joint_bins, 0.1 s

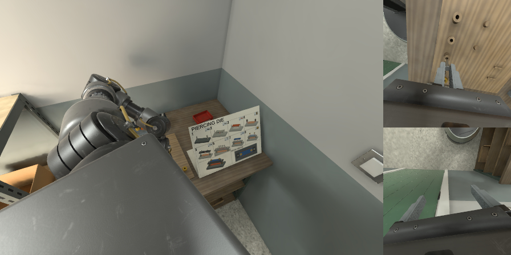R joints 120 43 -113 103 -84 21 147, 512 -342 438, 0 0 -100, 0 100 0, 110. L joints 26 75 -73 132 -62 -40 119, 209 409 112, -1 0 -100, 25 97 0, 11. Torso joints 938. Base. Head 52 48. Camera 99 62 802, 42 53 -74, 78 -62 0

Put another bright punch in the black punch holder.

128 128 128 128 128 128 128 255 127 134 130 124 135 135 118 1 128 128 128 128 128 128
